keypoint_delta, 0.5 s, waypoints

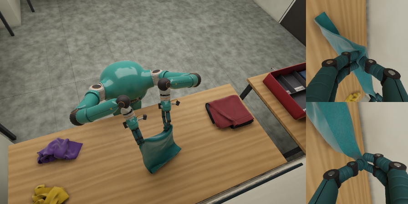R 14 993 404, 41 72 -56, 16 -66 -74, 0, tips 0 6 141, 12 19 145, -12 20 146. L 166 998 510, 16 74 -65, 13 -67 -73, 0, tips 0 13 146, 12 -3 147, -12 -2 146. Base. Camera 2130, 7 83 55, 100 -8 0

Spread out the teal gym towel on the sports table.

R485446544497474465495470470t500518486i500484494m500481492 L499442516508466475518470471t500485493i500513494m500510495 B500500500
